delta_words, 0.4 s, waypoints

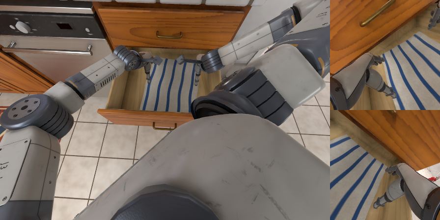R 160 476 390, 4 100 3, 16 -4 99, 96, tips 15 -12 123, 21 105 124, 4 106 125, -13 107 122, -28 103 103. L -69 476 402, 14 99 3, -16 5 -99, 96, tips 15 12 123, 21 -106 124, 4 -106 125, -13 -107 122, -28 -104 102. Camera 1122, 0 93 38, 100 0 0

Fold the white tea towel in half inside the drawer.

R down 39t500500500i500501500m500500500r500500500l500501500 L down 39
